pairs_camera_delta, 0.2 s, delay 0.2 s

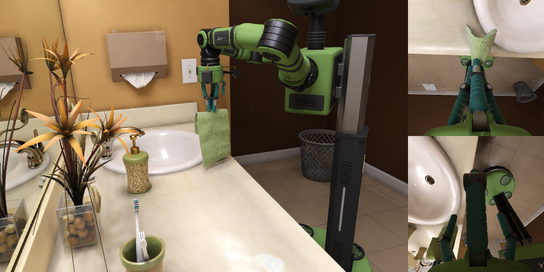R 32 -188 1469, 4 95 32, 49 -29 82, 102. L 27 -97 1096, 4 95 32, -72 -19 67, 8. Camera 1272, -4 -95 -32

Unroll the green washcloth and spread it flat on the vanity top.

R: position x=+0 y=+0 z=+0 | L: position x=+0 y=+0 z=+0 grip=-3
